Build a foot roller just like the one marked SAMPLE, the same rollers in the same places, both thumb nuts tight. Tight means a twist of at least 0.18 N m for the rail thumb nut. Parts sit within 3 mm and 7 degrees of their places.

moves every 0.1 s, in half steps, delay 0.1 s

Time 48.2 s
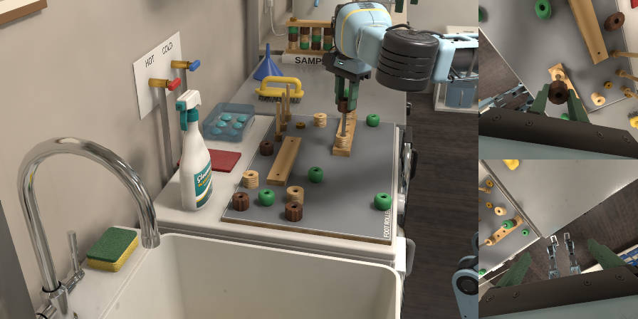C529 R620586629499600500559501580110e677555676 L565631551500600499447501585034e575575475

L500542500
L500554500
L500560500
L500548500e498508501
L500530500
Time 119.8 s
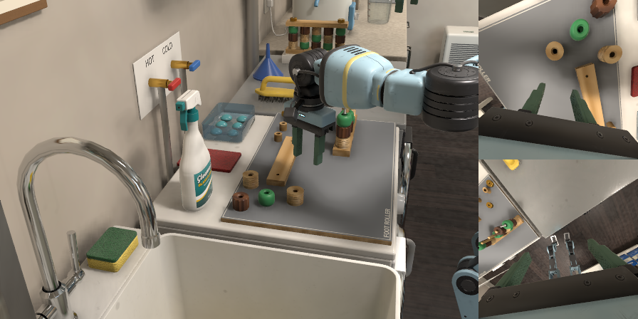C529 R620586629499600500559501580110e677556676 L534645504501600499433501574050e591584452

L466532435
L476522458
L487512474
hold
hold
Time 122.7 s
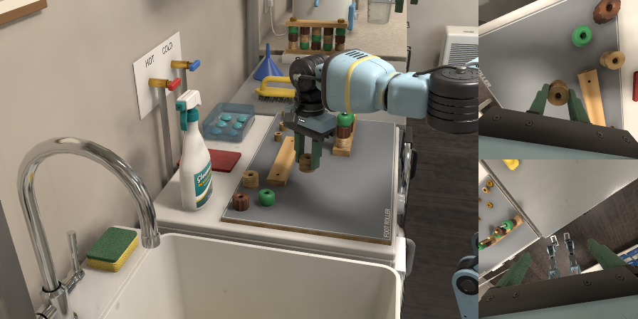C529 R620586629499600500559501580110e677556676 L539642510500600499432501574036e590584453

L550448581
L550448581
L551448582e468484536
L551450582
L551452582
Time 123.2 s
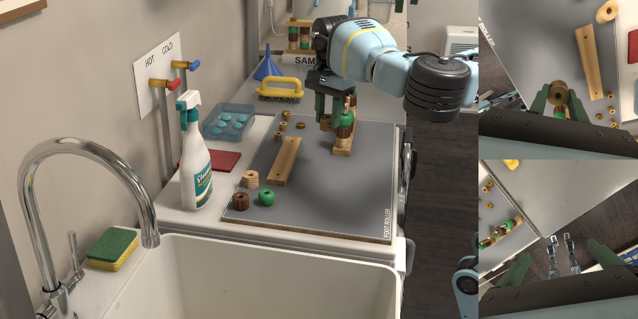C529 R620586629499600500559500580110e677556676 L553627533500600499432501574036e582581462

L552462584
L554472585
L556488588e464482570
L556504591
L552516584
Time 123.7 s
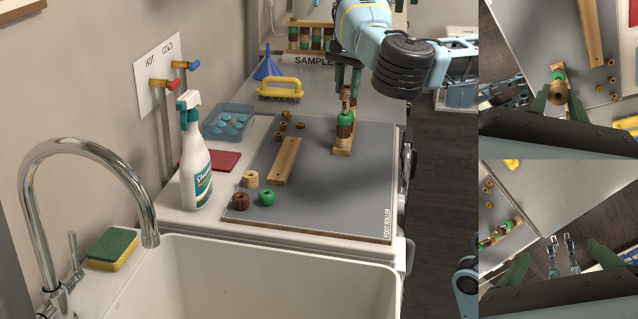C529 R620586629499600500559501580110e677555676 L568622557500600499432501574036e572577481

L548520575
L535516556
L522512536
L511508517
L503502503
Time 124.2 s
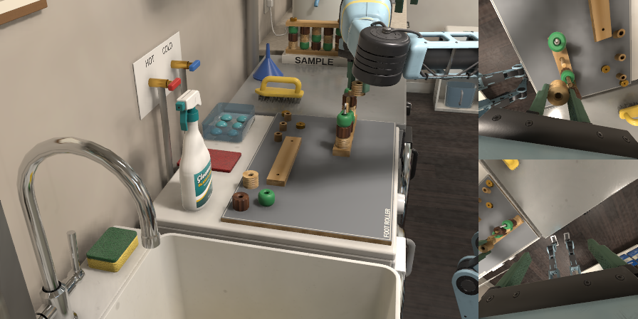C529 R620586629499600500559501580110e677556676 L577626570500600499432501574036e568578493

hold
hold
L488504507
L476508514
L471514515
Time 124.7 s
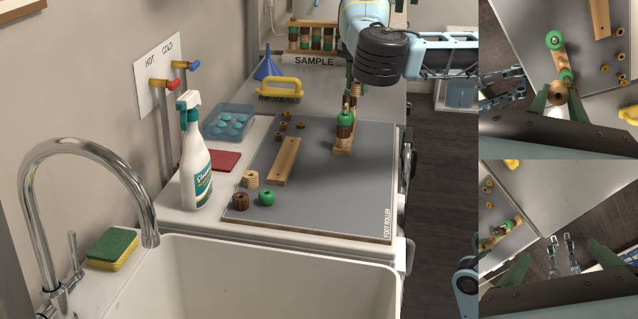C529 R620586629499600500559501580110e677556676 L574627572501600499432501574036e568579495

L476518512e498502507
L487522506e499502506
L497522503501500502500
L501534502
L502544499
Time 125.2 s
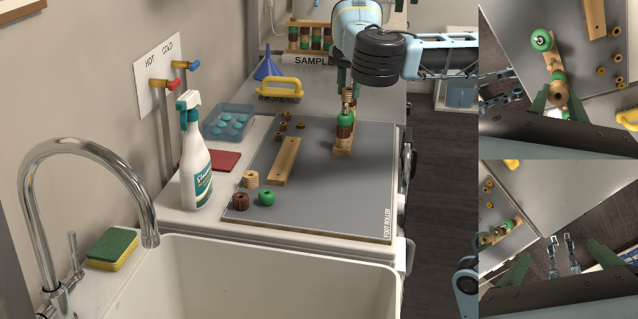C529 R620586629499600500559501580110e677555676 L571634573500600499432501574036e568581496

L500536500
L500524500
L500512500
hold
L500500500
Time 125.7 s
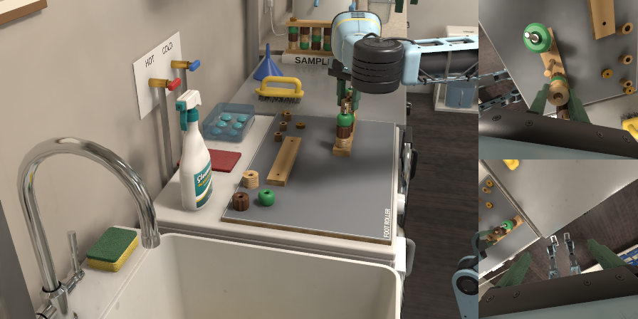C529 R620586629499600500559501580110e677555676 L571639573500600500432500574036e567583496

hold
L500500500500500500515
L500500500500500500514
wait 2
L500496500
L499478498
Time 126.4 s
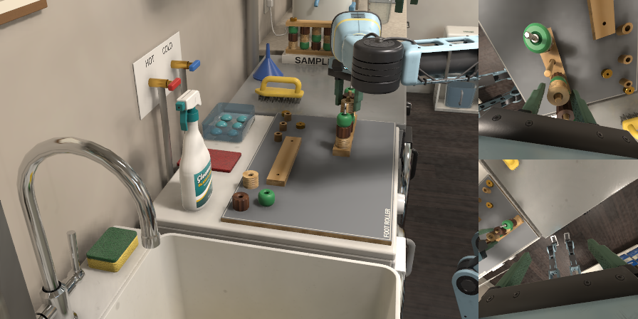C529 R620586629499600500559501580110e677555676 L571639573500600500432500574050e567583496

L496458495
L488446482
L475444466
L459454443e514480450
L447468425e521484434
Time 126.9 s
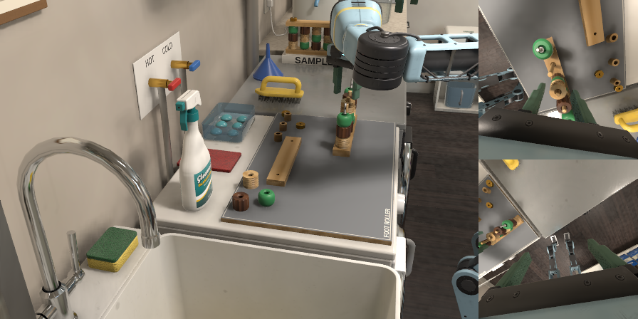C529 R620586629499600500559501580110e677556676 L567627568500600500432500574050e569578489

L438488414
L435506413
L438524414
L438528414
L439532415
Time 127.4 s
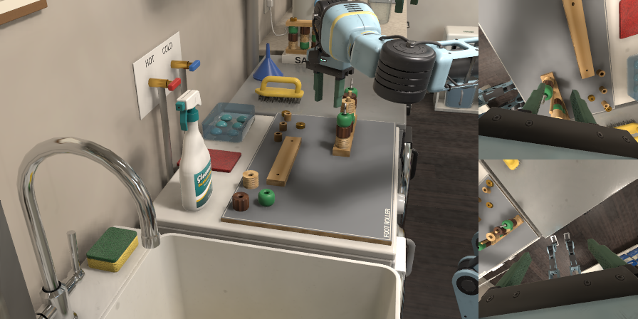C529 R620586629499600500559501580110e677555676 L550627544501600500432501574050e577581471

L441536417
L441538417
L440538420
L441538417498500501500
L439538415
